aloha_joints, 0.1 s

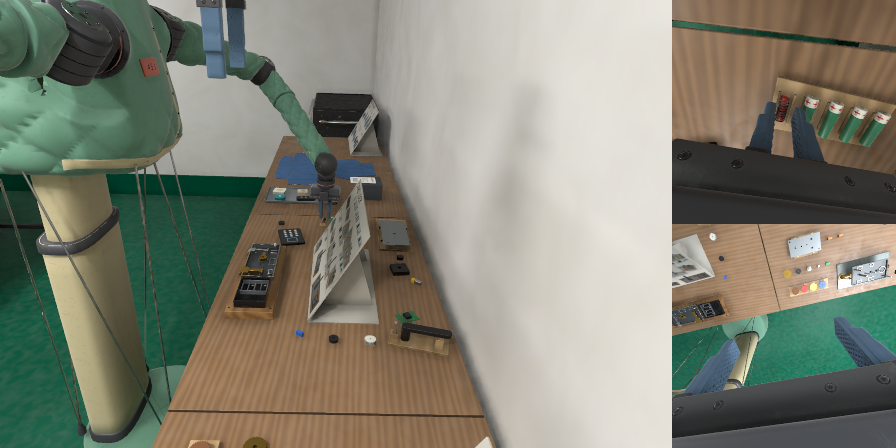R joints 51 102 -30 123 -71 104 -153, 469 -588 689, 0 0 -100, 0 -100 0, 110. L joints 60 64 -103 105 -117 56 -46, 584 411 36, -1 0 -100, 99 -12 0, 20. Torso joints 933. Base. Camera 603 -1183 745, 1 91 -42, 100 0 3
[1.042, 1.108, -1.798, 1.834, -2.046, 0.981, -0.795, 0.18, 0.892, 1.782, -0.518, 2.143, -1.244, 1.812, -2.668, 1.00, 0.933, 0.000, 0.000, 0.000]

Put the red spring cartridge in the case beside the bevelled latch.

[1.033, 1.099, -1.808, 1.824, -2.067, 0.964, -0.789, 0.18, 0.892, 1.782, -0.518, 2.143, -1.244, 1.812, -2.668, 1.00, 0.933, 0.000, 0.000, 0.000]
